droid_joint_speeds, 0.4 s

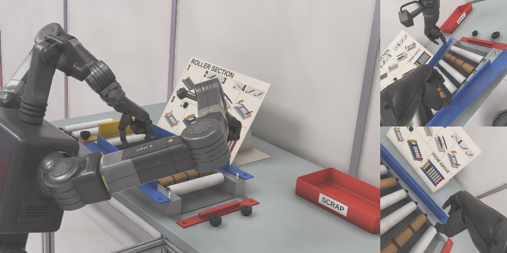R joints 133 40 -101 94 89 -65 38, 612 -143 944, 0 0 -100, 95 33 0, 25, tips 15 19 124, 15 75 125, 6 43 74, -10 40 66, -22 39 59. L joints 146 23 -93 123 91 -76 85, 401 -13 957, 0 0 -100, -95 32 0, 26, tips 15 -18 124, 15 -76 125, 7 -44 74, -10 -41 66, -21 -39 59. Torso joints 125. Base. Camera -509 -1389 1598, 59 73 -33, 79 -61 6

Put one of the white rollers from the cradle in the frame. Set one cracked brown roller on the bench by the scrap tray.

[-0.09, 0.13, 0.14, 0.08, 0.29, 0.07, -0.68, 0.73, 0.000, 0.000, 0.000, 0.000, 0.000, 0.000, 0.000, 0.000, 0.000, 0.000, 0.000, 0.000, 0.000, 0.000, 0.000, -0.26, 0.94, 0.05, 0.08, 0.22, 0.28, -1.51, 0.73, 0.000, 0.000, 0.000, 0.000, 0.000, 0.000, 0.000, 0.000, 0.000, 0.000, 0.000, 0.000, 0.000, 0.000, 0.000, 0.001, 0.000, 0.000, 0.000]
